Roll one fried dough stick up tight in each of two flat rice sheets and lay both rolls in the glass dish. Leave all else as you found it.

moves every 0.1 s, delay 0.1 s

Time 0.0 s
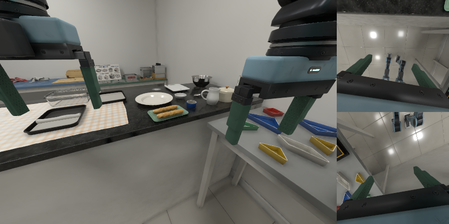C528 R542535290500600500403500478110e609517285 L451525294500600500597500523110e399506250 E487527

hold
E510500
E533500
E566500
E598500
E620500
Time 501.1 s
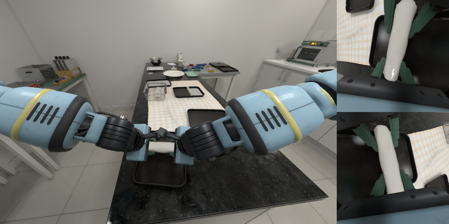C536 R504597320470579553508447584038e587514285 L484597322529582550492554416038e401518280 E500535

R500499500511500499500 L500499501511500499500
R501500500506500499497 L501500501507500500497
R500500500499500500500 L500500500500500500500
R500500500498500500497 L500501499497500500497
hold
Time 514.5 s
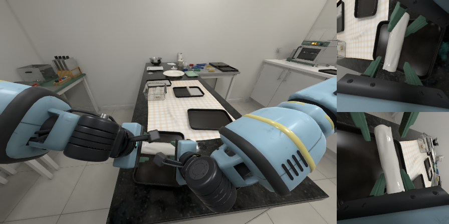C536 R504592314471558577506421561041e582517287 L481586312528583549492553416062e394514275 E500535

L501498503482500501500
L500499503483500502500
L500500503483500502500e508502508
L502500503482500502500
L504500504482500503500
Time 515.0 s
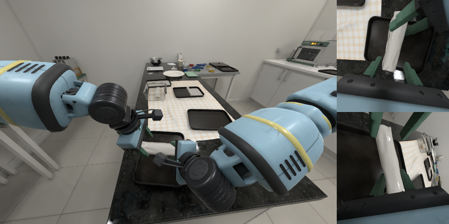C536 R504593315471558577506421561041e582518288 L482586314525595520491523403062e397515277 E500535

R500501500 L505503503483500504500
L506501503483500504500
L508502503483500505500
L510502503483500505500e529508514
L510502503483500505500
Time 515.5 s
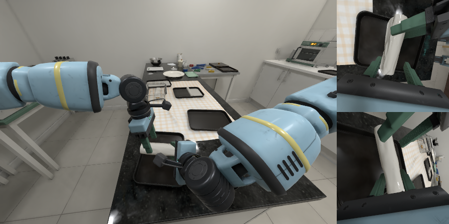C536 R504593315471558577506421561041e582518288 L485587316518598487490489401062e407520285 E500535

L510502503483500506500
L510501503484501506500
L510503503484501505500
L508503502483501504500
L506503502483501504500
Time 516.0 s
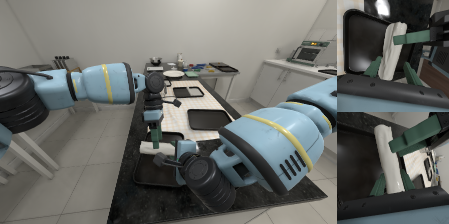C536 R504593315471558577506421561041e582517288 L491587317508590457492457410062e425527292 E500535

L505503503483501503500e535520506
L504503503484501503500
L502502501490500502500
hold
L499500500
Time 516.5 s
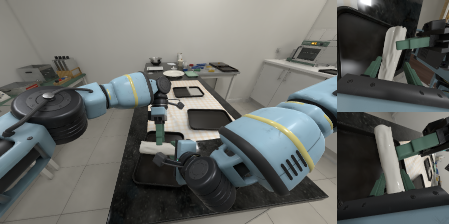C536 R504592315471558576506421561041e582517287 L492588318504576435493435424062e441537295 E500535

hold
hold
hold
L501498500501501500516
L502496499
L502499497
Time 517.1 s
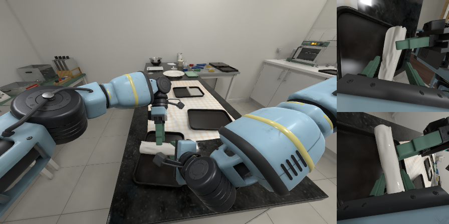C536 R504592315471558576506421562041e582517287 L493587318503577436493436423077e442537295 E500535

L501504495
L500507494
L500508493
L501509492
L501509492
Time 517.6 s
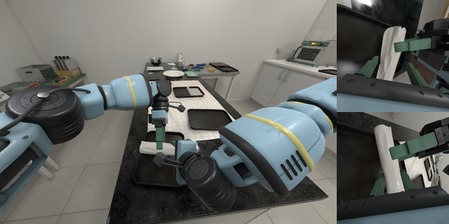C536 R504592315471558576506421562041e582517287 L493590315503577436493436423078e439537295 E500535

L501508493
L501507495
L500504497
hold
L500500500
